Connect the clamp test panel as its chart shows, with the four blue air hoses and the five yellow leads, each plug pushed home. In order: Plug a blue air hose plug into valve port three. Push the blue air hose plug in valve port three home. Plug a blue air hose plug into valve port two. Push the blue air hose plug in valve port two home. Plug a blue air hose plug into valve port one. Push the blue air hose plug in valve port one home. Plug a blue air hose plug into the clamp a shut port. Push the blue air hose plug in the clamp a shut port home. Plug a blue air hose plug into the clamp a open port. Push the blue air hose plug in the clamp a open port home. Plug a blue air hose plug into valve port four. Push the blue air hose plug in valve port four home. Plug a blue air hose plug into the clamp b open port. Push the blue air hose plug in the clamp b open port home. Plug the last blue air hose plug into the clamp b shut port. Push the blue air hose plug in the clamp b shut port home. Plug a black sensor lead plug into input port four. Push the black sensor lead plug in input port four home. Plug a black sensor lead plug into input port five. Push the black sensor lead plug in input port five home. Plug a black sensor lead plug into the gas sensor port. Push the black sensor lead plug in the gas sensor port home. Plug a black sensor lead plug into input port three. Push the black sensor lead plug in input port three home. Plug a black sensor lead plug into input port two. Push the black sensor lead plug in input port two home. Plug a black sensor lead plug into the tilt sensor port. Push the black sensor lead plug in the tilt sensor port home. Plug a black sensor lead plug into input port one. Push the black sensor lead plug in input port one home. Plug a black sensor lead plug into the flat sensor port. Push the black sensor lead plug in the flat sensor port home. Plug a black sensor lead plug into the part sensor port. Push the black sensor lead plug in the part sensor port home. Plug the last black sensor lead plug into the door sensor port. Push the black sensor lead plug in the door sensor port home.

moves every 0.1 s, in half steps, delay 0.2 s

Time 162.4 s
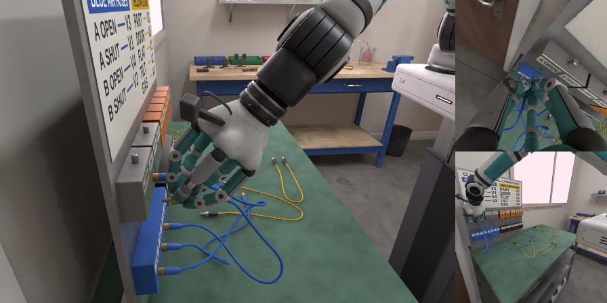C527 R489566336436577494515519597010t500487647i512496647m507510647r494513648l486493648e598469398

Rr497482492
Rl512517491
Rr497481492l512517490
Rr497481492l513518490
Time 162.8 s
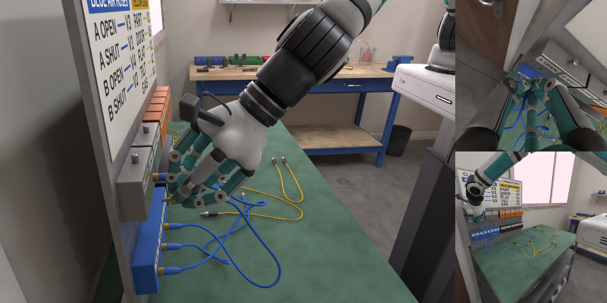C527 R489566336436577494515520597010t500487647i512496647m507510647r494513647l486493648e598469398

Rr497480492l513518489
R501496502r496480491l514519489
R491494502498500504500r496479491l514519488
R484492502498500507500r496479490l514520487
R482494504499500506500r496478490
